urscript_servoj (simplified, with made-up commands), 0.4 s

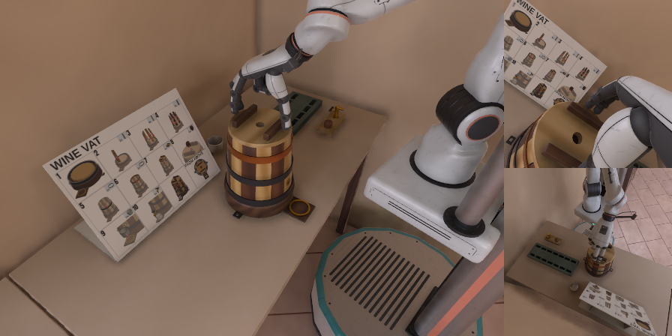R joints -49 -7 120 -46 48 44, 438 345 1047, 0 0 -100, 98 22 0, 126, tips 21 -7 177, 34 140 178, 9 140 178, -14 57 94, -31 56 84. Torso joints 483. Camera -69 865 1533, 53 -51 -68, -69 -72 0
servoj([-0.8620, -0.1303, 2.0945, -0.7969, 0.8367, 0.7742])
rq_move(20)
set_thumb([0.021, -0.007, 0.177])
set_index([0.034, 0.140, 0.178])
set_middle([0.009, 0.140, 0.178])
set_ring([-0.014, 0.057, 0.094])
set_little([-0.031, 0.056, 0.084])
set_torso([0.483])

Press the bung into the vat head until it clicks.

servoj([-0.8428, -0.1804, 2.0428, -0.8213, 0.9820, 0.7393])
rq_move(32)
set_thumb([0.021, -0.004, 0.177])
set_index([0.034, 0.138, 0.178])
set_middle([0.009, 0.137, 0.178])
set_ring([-0.014, 0.058, 0.094])
set_little([-0.030, 0.055, 0.084])
